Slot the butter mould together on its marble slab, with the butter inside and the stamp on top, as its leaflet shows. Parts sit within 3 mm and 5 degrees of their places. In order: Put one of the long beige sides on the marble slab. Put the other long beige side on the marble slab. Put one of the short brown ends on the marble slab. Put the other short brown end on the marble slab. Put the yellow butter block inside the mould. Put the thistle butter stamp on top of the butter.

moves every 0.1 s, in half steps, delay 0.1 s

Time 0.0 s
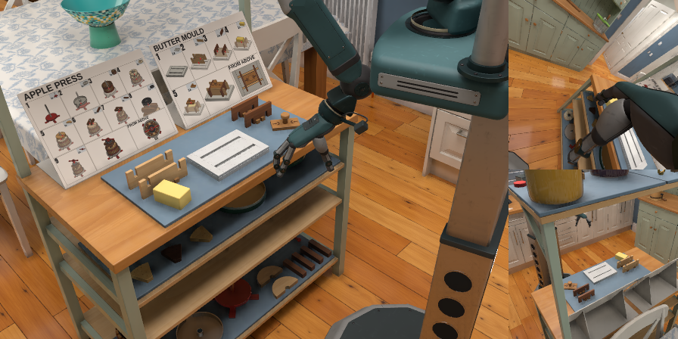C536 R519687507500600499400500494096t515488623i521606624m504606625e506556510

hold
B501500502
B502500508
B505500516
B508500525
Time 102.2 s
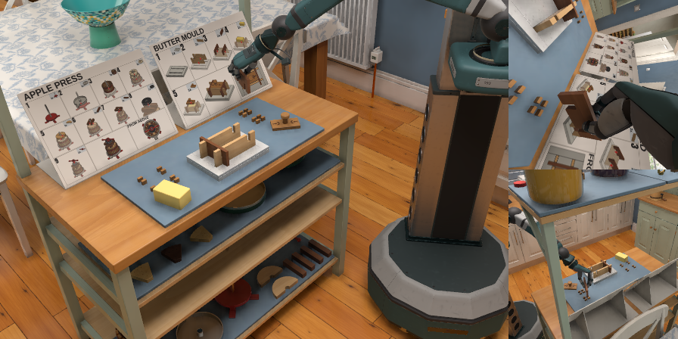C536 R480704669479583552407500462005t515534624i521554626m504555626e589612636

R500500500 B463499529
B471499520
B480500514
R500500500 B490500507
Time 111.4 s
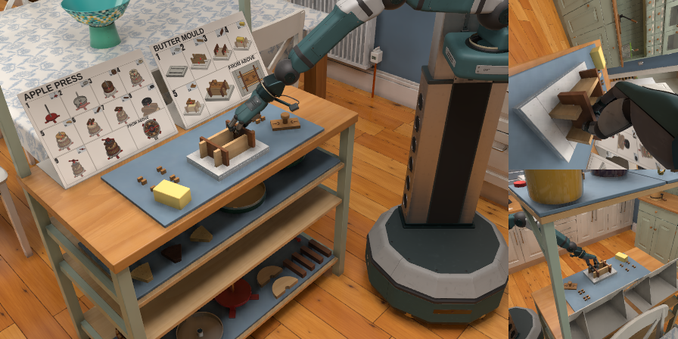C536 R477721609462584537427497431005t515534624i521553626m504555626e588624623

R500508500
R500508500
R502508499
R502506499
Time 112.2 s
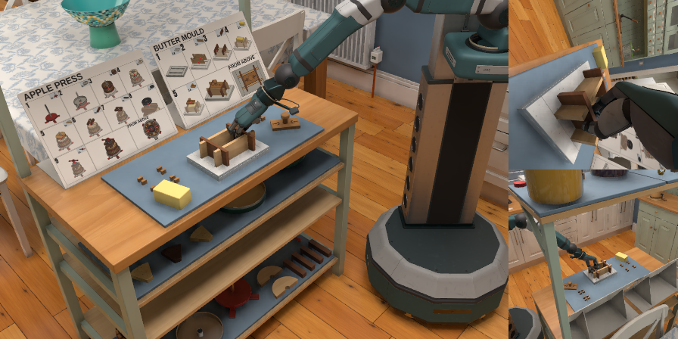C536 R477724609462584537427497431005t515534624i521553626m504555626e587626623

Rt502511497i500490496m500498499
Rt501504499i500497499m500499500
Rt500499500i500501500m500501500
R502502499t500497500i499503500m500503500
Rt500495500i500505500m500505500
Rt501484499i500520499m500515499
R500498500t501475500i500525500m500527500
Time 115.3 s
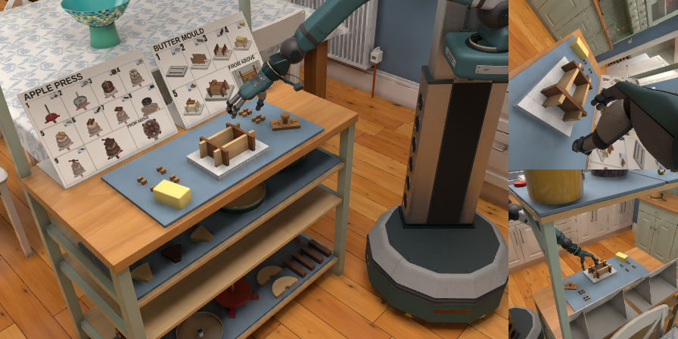C536 R484709619474592528413490451075t515501624i521591626m504592625e592610628

R526496545479528495500
R526498545479528495500
R527498542479528495500
R527498542479530495500
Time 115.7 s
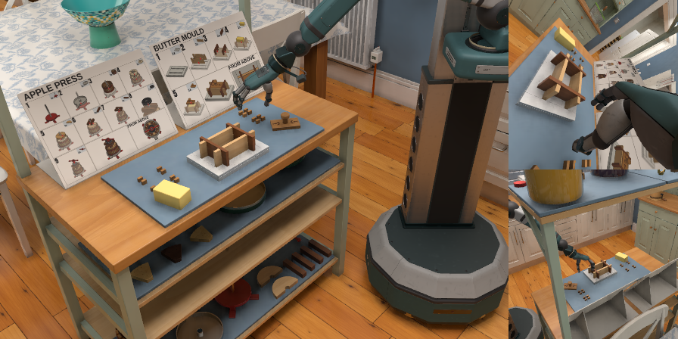C536 R490709628482597518405487472075t515501624i521591626m504592625e594605632

R527500542478530496500
R527500542479530498500
R526500541481528496500
R527500539481528496500
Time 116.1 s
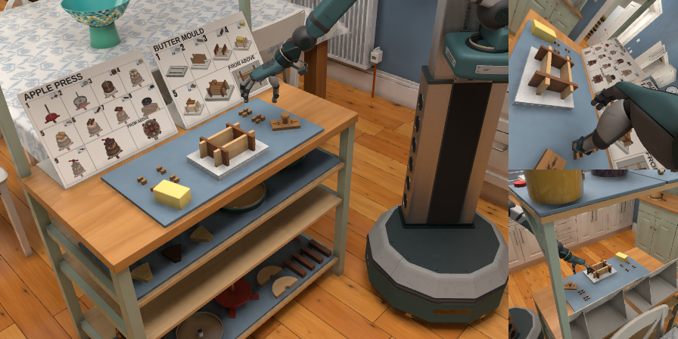C536 R496709636487599505401487495075t515501624i521591626m504592625e596601636

R527500539481530496500
R527500539479530498500
R526498538481528496500
R527498535482526498500
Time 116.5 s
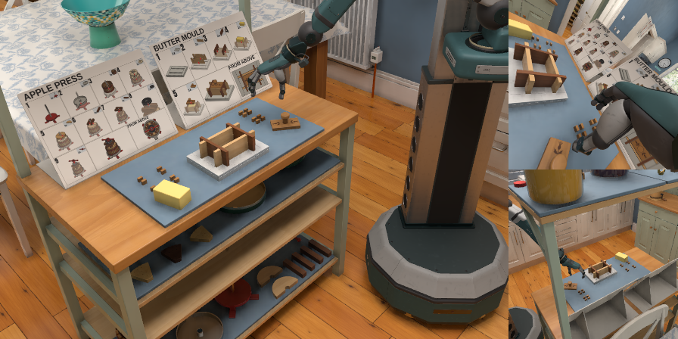C536 R502709643489599493402490518075t515501624i521591626m504592625e598598640

R527500535482526498500
R526498533483526500500
R522498531484522499500
R521500527487520499500
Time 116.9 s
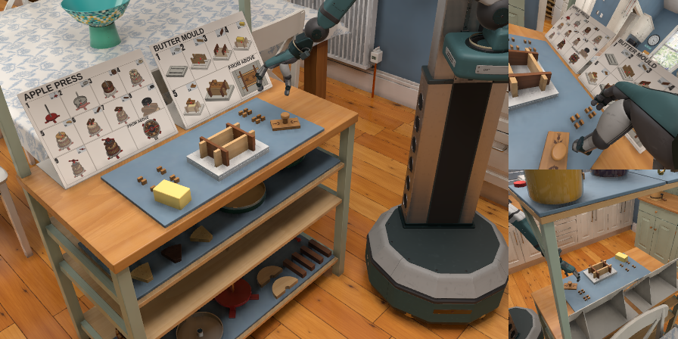C536 R507708650487598482407494537075t515501624i521591626m504592625e601595644

R518500522487518499500
R515500519489516498500
R511500516492514498500
R509500513493510500500
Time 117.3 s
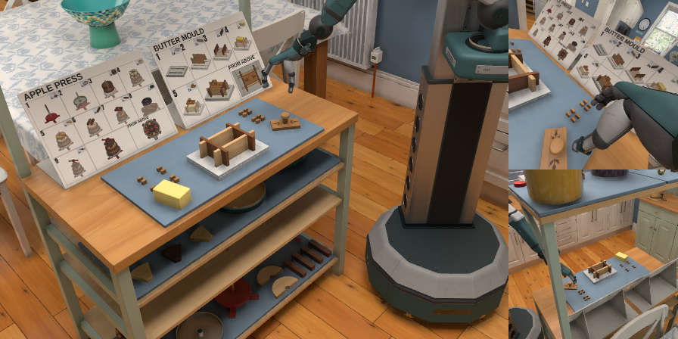C536 R511708654485596476413499549075t515501624i521591626m504592625e602593646

R506500508496508501500
R505500504
R502500503
hold
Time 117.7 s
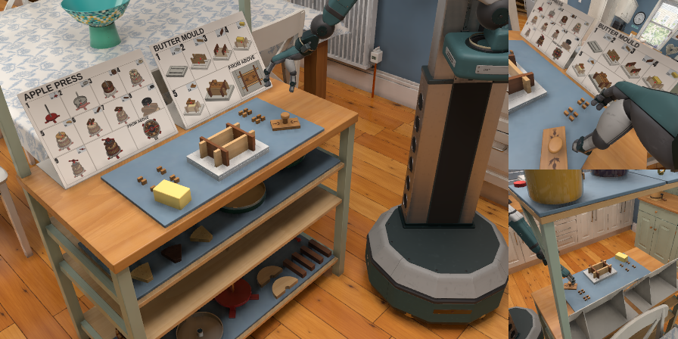C536 R512708655484595474415500553075t515501624i521591626m504592625e603592647

hold
hold
B502500498
B508500493
B517500486
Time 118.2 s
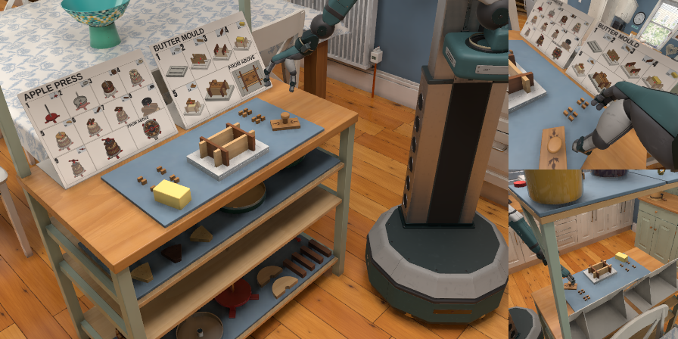C536 R512708655484595474415500553075t515501624i521591626m504592625e603592647

B527499478
R501500497 B535499470
B543499463
R500500500 B550498458
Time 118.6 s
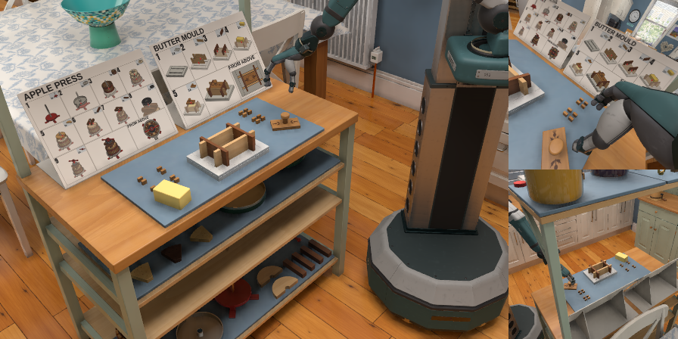C536 R511708655482595475419500558075t515501624i521591626m504592625e602592641

R500500500500502500500 B557497452
B562497448
B567497446
B570496443
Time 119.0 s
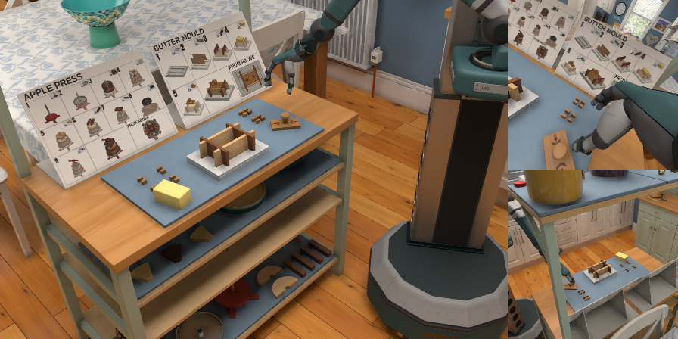C536 R511708653479595477428500569075t515501624i521591626m504592625e599592627

B571496441
B572496441
B572496442
R500500500 B570496443
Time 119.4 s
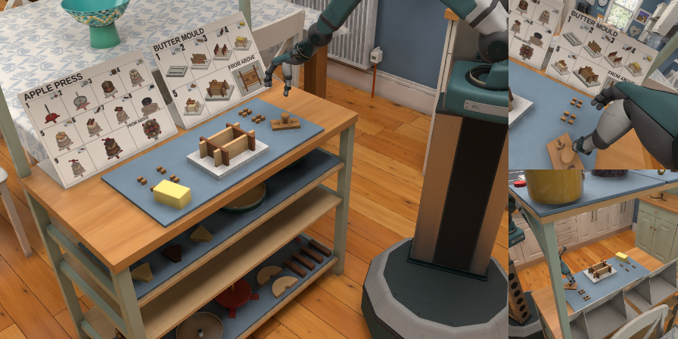C536 R509708651475595481441500581075t515501624i521591626m504592625e591592610

B566496446
B562497450
B557497454
B551498458
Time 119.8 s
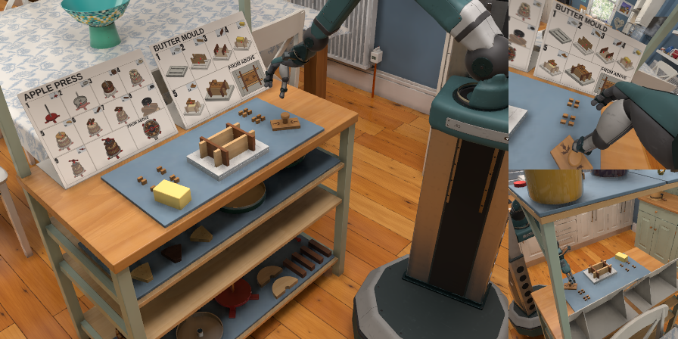C536 R507708649472595486455500589075t515501624i521591626m504592625e582592596

B544498464
B536498471
R500500500500500500500 B527499478
B518499487
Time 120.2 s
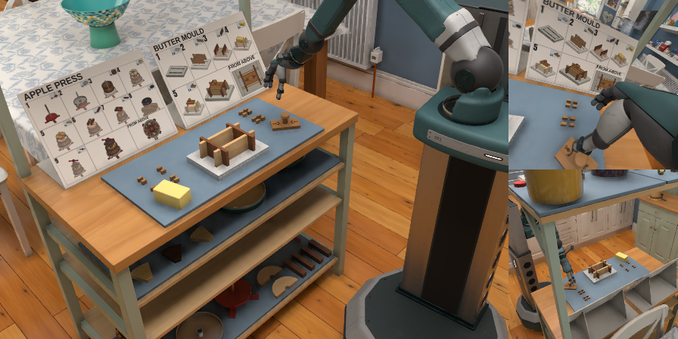C536 R506708649471595489465500594075t515501624i521591626m504592625e574592587

R500500500 B509499494
B505499497
B508499498
B517499498
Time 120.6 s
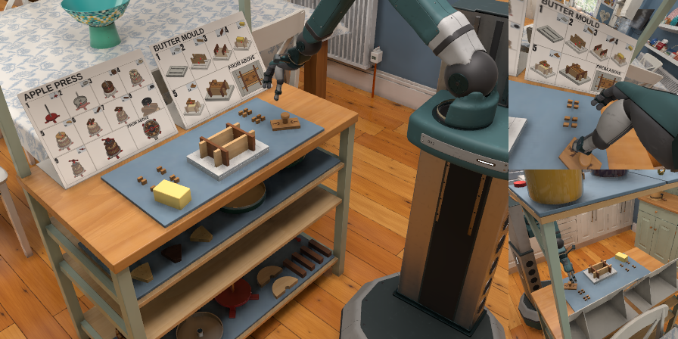C536 R505708647471595490467500594075t515501624i521591626m504592625e571592584

B526499499
B534499501
B541500501
B547500501
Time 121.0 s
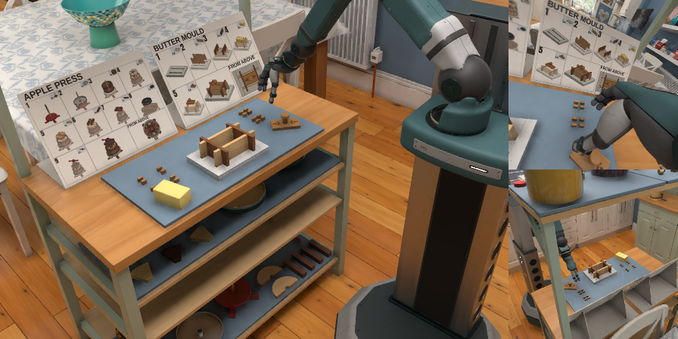C536 R499708642470595490468500595075t515501624i521591626m504592625e565592577

B554500499
B559500498
B564500498
B568500498
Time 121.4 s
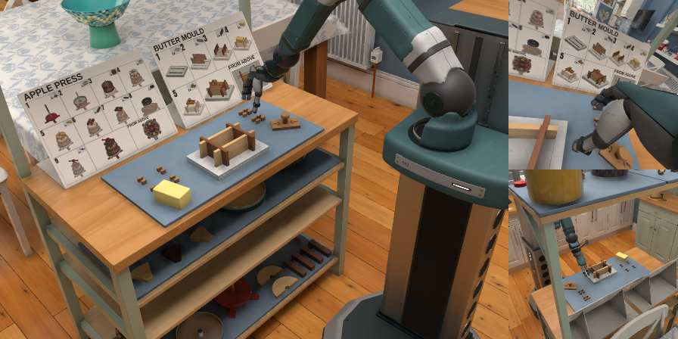C536 R485708626470595490469500595075t515501624i521591626m504592625e550592562

B571500497
B573500496
B573500496
B573500496
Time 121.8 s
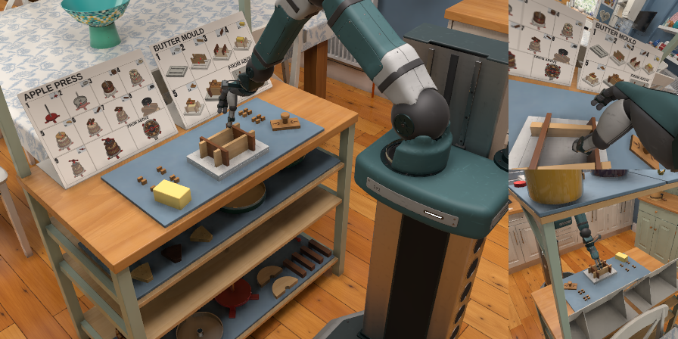C536 R466708606470595491470500595075t515501624i521591626m504592625e530592541

B572500496
B570500495
B567500495
B562500496
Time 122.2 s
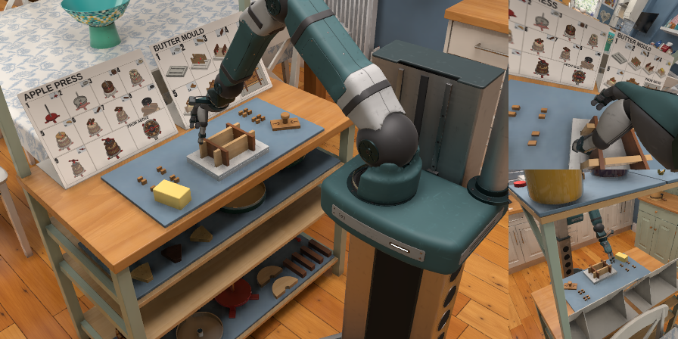C536 R446708586470595491472500596075t515501624i521591626m504592625e510592520

B557500496
B551500496
B545500496
B538500497
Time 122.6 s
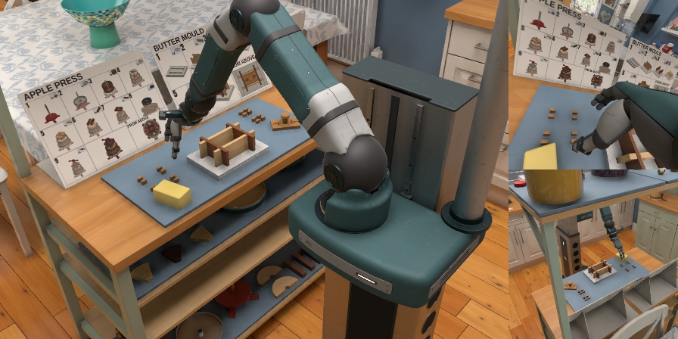C536 R430708570470595491473500596075t515501624i521591626m504592625e493592503

B531500498
B522500499
B514500499
B506500498
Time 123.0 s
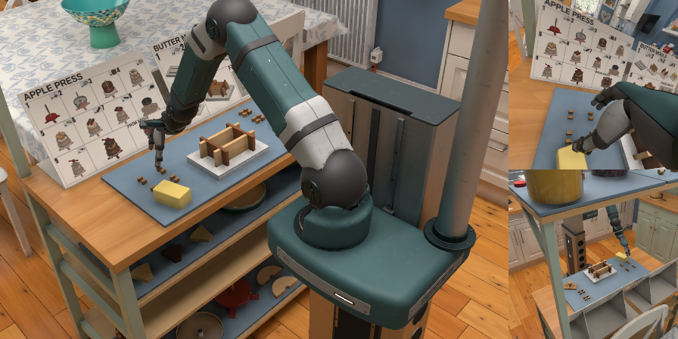C536 R421708561470595492473500596075t515501624i521591626m504592625e483592494

B506500494
B512500487
B522500479
B531499472
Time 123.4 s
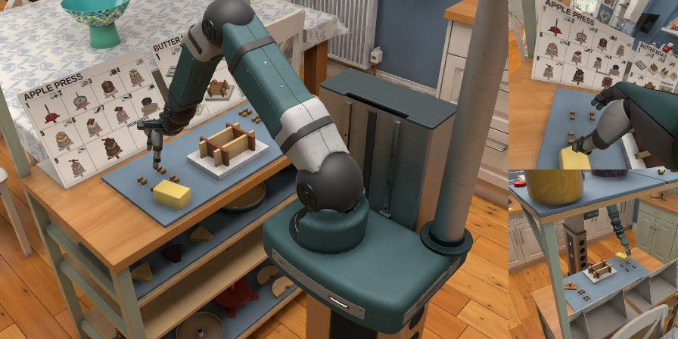C536 R421708561470595492475500597075t515501624i521591626m504592625e481592492

R500500500 B540499464
B547498458
B554498452
B560497446
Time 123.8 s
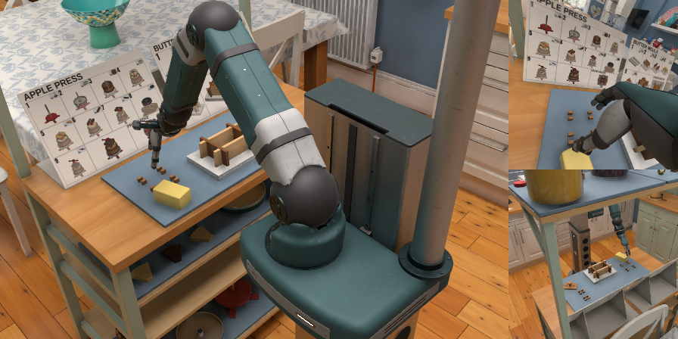C536 R421708561469595495485500599075t515501624i521591626m504592625e474592487

R500500500 B565497442
B569496438
B570496437
B571496435
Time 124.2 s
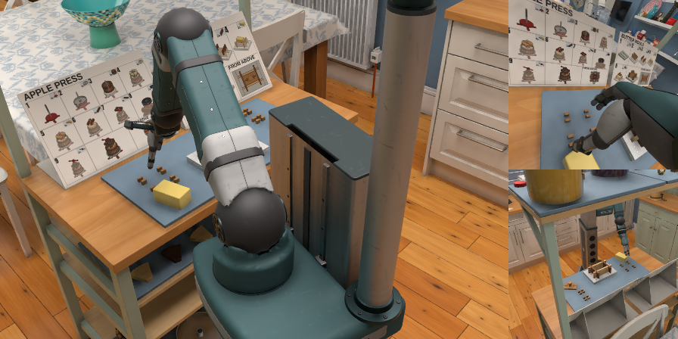C536 R420708561469595500502500600075t515501624i521591626m504592625e460592479

B571496436
R501500502 B571496437
B568496440
B563496444
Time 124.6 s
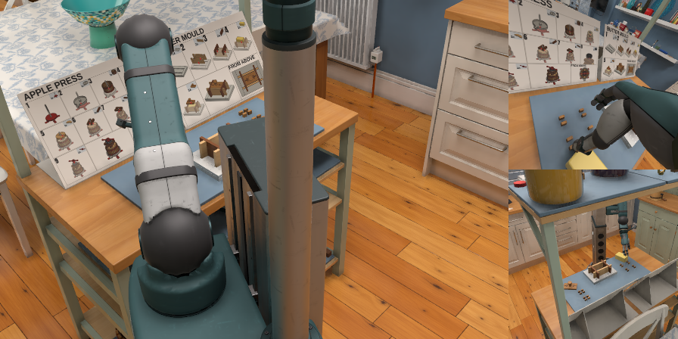C536 R420708562470595506521500598075t515501624i521591626m504592625e444592474

B557497449
B551497455
B544498461
R500500500 B536498468
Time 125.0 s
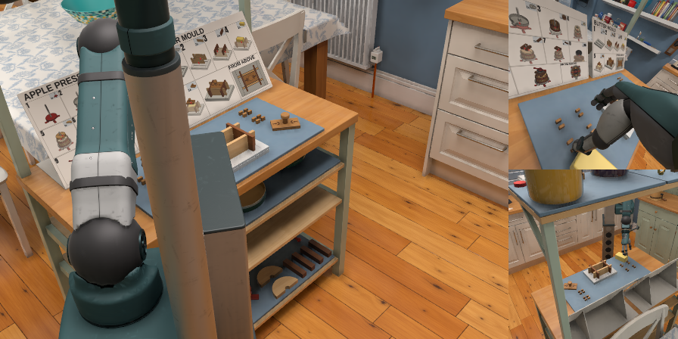C536 R420708563471595511536500593075t515501624i521591626m504592625e430592472

B528499476
R500500500 B519499484
B509499493
R500500500
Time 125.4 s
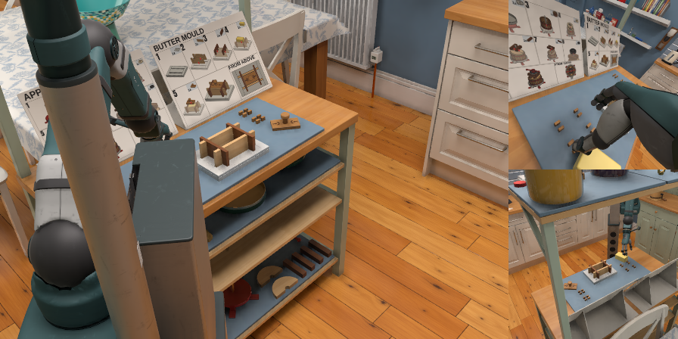C536 R419708563472595513543500590075t515501624i521591626m504592625e422592471

hold
hold
hold
hold
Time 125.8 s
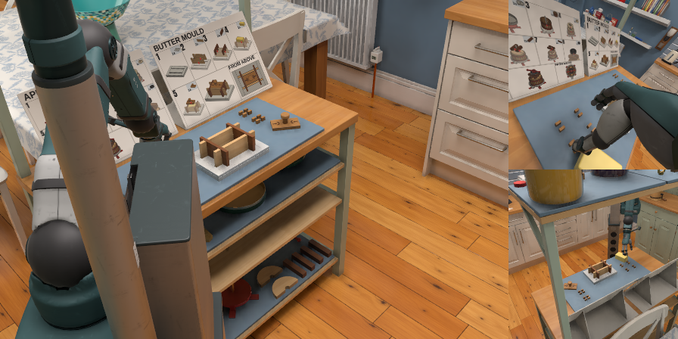C536 R418708563472595513543500590075t515501624i521591626m504592625e421592471

hold
hold
hold
R502500499
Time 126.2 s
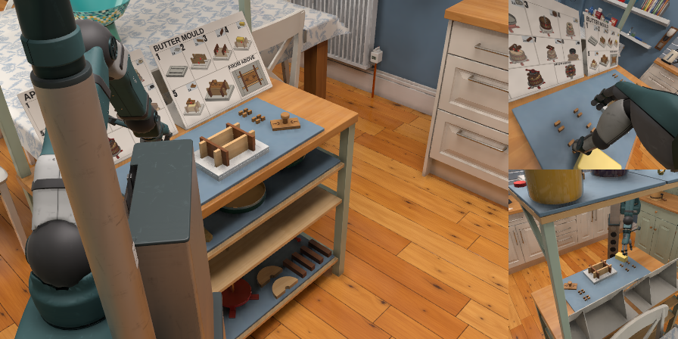C536 R419708563472595513543500590075t515501624i521591626m504592625e422592472

R505502497
R507504493500502500500
R511504488
R516506484500504500500
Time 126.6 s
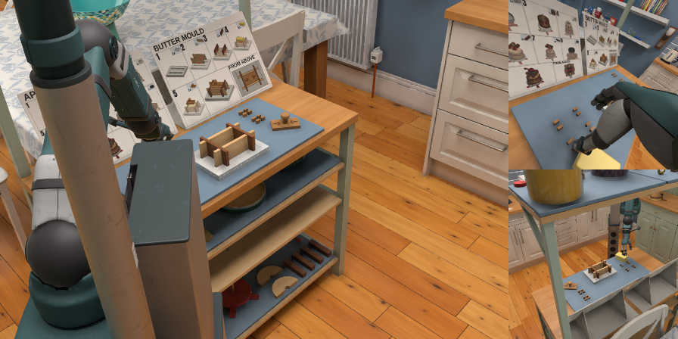C536 R420709562472595513544500590075t515501624i521591626m504592625e422592471

R518508480500504500500
R520510479500504500500
R522514475500504500500
R525516473500506500500
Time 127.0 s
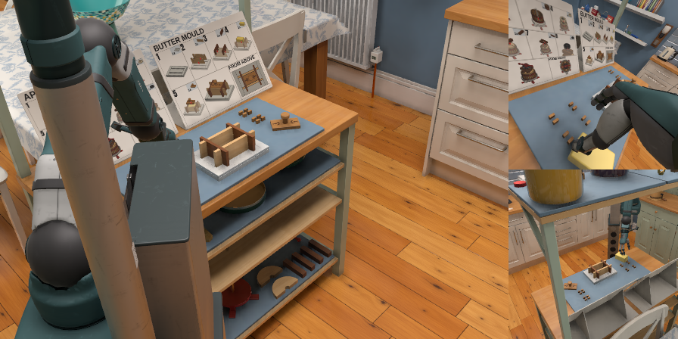C536 R424711558472595514546500589075t515501624i521591626m504592625e424591471

R524518471500506500500
R522522472500504500500
R521526474500504500500
R518532477500504500500
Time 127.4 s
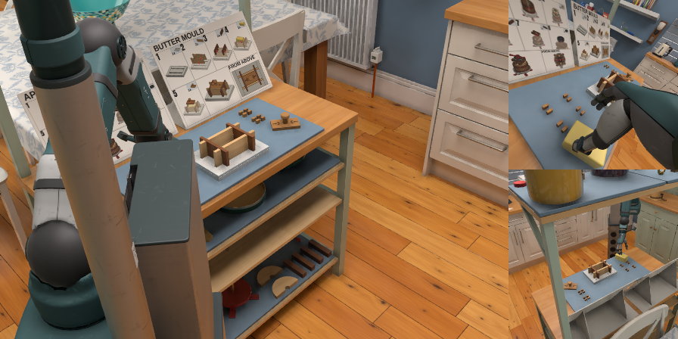C536 R429715552473595515549500587075t515501624i521591626m504592625e426592471

R516534481500504500500
R511536485
R508534490
R504532495
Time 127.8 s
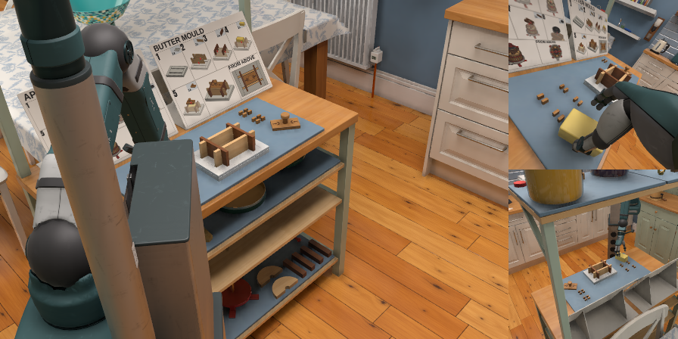C536 R431722549473595516551500586075t515501624i521591626m504592625e428595473

R502526499
R502522499
R500518500
R500512500
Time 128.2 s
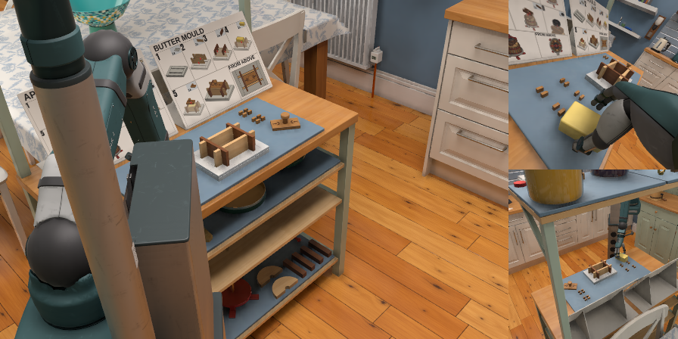C536 R432728548473595516551500586075t515501624i521591626m504592625e429599476

R500508500
hold
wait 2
R500500500t500505500i500496500m501495500
R500502500
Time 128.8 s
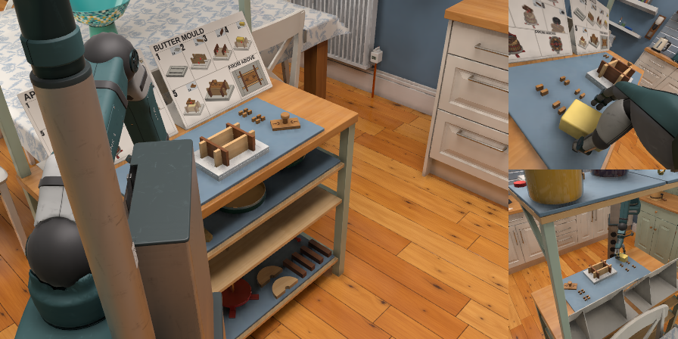C536 R432729548473595516551500586075t515501624i521591626m504592625e429600477

Rt500505500i500496500m500495500
Rt500505500i500496500m500495500
Ri500496500m500495500
Rt500504500i500496500m500495500
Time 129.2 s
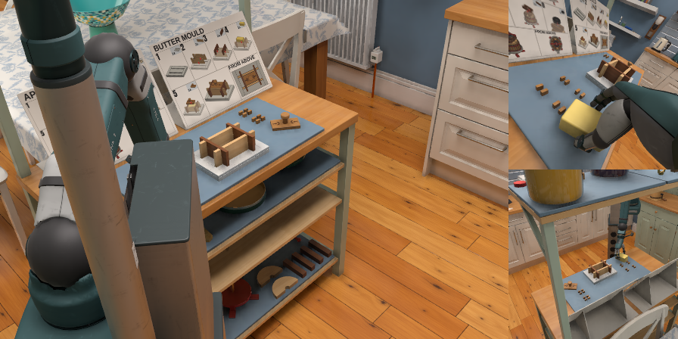C536 R432729548473595516551500586063t515507624i521586626m504586625e429601477

Rt500504500i500496500m500495500
Rt500504500i500495500m500495500
Rt500504500i500495500m500495500
Rt500499500i500495500m500495500
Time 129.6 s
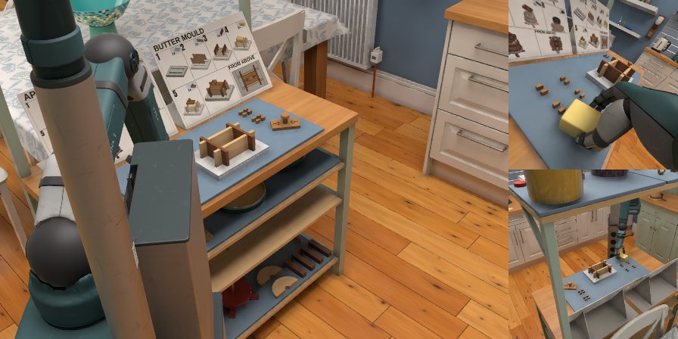C536 R432729548473595516551500586053t515512624i521581626m504579626e429601477

Ri500495500m500499500
Rt500501500i500499500
Rt500508499i500498499m500499499
Rt500513499i500495499m500496499
Rt501514499i500493499
R500500500t501512499m500495499
Rt501513499i500492499m500494499
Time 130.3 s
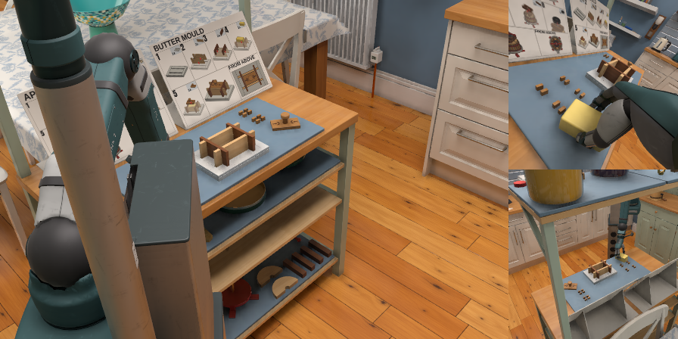C536 R432729548473595516551500586048t515513624i521576625m504577625e429601477

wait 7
R498500501
hold
hold
hold
R499498498
R499496498
R500494500
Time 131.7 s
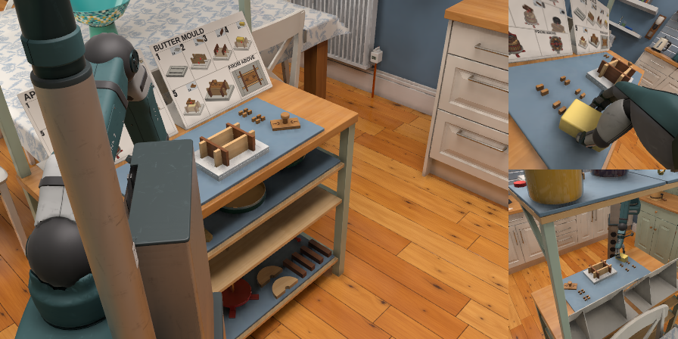C536 R432729548473595516551500586048t515513624i521576625m504577625e429601477

R500490500
R500486500
R500484500
R502484499
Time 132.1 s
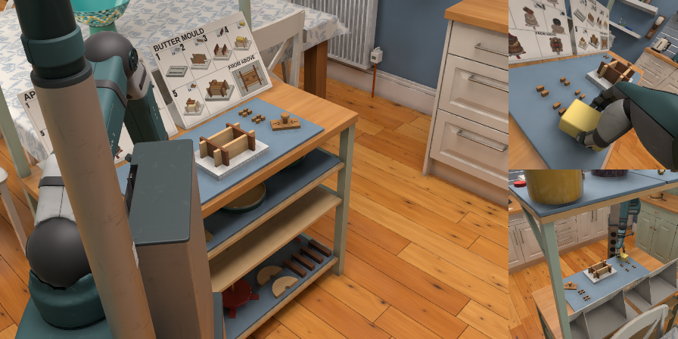C536 R431728548473595516551500586048t515513624i521576625m504577625e429599476

R502484499
R501486502
R500490500
hold
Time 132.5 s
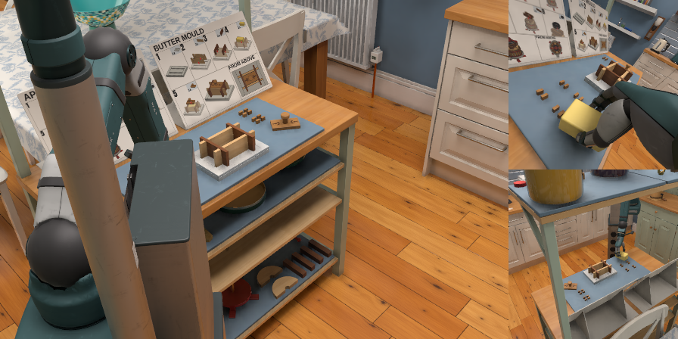C536 R432725549473595516551500586048t515513624i521576625m504577625e428597474

hold
hold
R500494500
R500488500
R500478500
